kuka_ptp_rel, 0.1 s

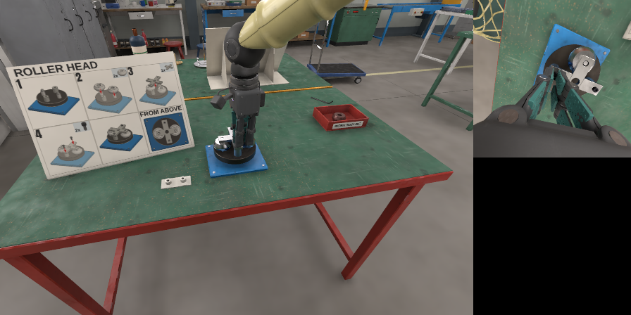R joints 156 18 29 115 -32 -56 123, 624 -100 923, 0 0 -100, 99 15 0, 8. Torso joints 406. Camera 134 -12 1264, 76 -11 -64, -14 -99 0

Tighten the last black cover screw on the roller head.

PTP_REL {A1 0.01, A2 -0.05, A3 0.00, A4 -0.01, A5 0.01, A6 -0.03, A7 0.02}
GRIP(19.3)
